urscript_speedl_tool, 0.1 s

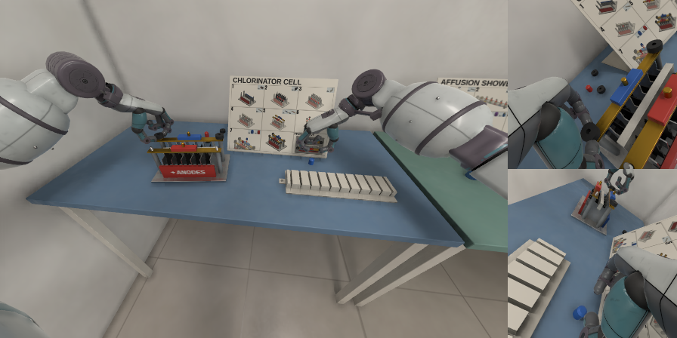R 228 367 532, 1 100 0, -99 0 17, 19, tips 25 31 133, 25 86 135, 9 54 93. L -339 312 533, 0 100 0, -45 0 -89, 12, tips 24 -36 134, 27 -79 135, 9 -56 86. Camera 423, 0 65 76, 100 0 0

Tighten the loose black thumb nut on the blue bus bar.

speedl(in_tool([0.000, 0.000, 0.000, 0.00, 0.00, 0.00]), a=5) # right
rq_move(214) # right
set_thumb([0.000, 0.000, 0.000]) # right
set_index([0.000, 0.000, 0.000]) # right
set_middle([0.000, 0.000, 0.000]) # right
speedl(in_tool([0.000, 0.000, 0.000, 0.00, 0.00, 0.00]), a=5) # left
rq_move(255) # left
set_thumb([-0.015, -0.007, 0.001]) # left
set_index([0.020, 0.009, 0.001]) # left
set_middle([0.000, 0.000, 0.000]) # left
